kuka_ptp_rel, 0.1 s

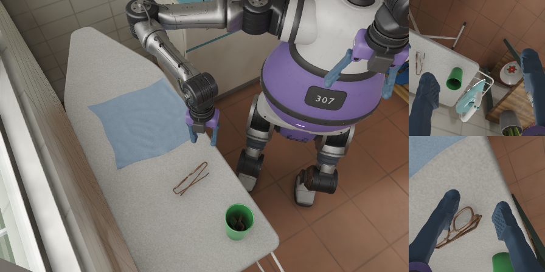R joints 84 76 -83 126 89 -87 48, 384 -333 964, 7 6 -100, -4 100 6, 43. L joints 146 6 -105 75 -35 98 -114, 377 -10 1295, 0 0 -100, 0 100 0, 100. Torso joints 233. Camera 891 -199 1829, -51 -13 -85, -25 97 0

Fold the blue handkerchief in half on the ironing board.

R: PTP_REL {A1 -1.12, A2 2.79, A3 -0.46, A4 1.80, A5 -0.61, A6 0.09, A7 0.18}
